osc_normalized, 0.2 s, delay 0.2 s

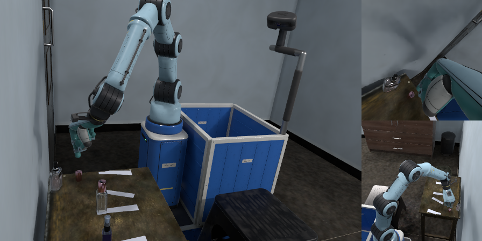R 699 390 107, 5 3 -100, 44 -90 0, 0, tips 25 52 96, 21 56 148, 7 52 88, -12 48 79, -26 46 71. Camera 742 1327 590, -38 -86 -34, -92 36 12

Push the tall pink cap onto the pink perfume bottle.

[0.000, 0.000, 0.000, 0.000, 0.000, 0.000, -0.09, -0.030, -0.265, 0.202, 0.021, 0.242, -0.003, -0.001, 0.275, 0.258, 0.000, 0.000, 0.000, 0.000, 0.000, 0.000]
